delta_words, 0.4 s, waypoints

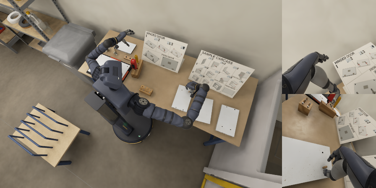R 300 1228 554, 4 100 2, -61 1 79, 15, tips 15 26 125, 15 68 126, 7 43 74, -10 42 65, -22 39 59. L -203 968 969, 62 74 26, -48 62 -62, 96, tips 15 12 123, 21 -106 124, 4 -106 125, -13 -107 122, -28 -104 102. Base. Camera 1282, -10 91 40, 99 11 0

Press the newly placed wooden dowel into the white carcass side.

R right 10 up 13 near 10 tipnear 1 tipleft 1 close 1t500500500i500499500m500500500r500500500l500500500 L right 0
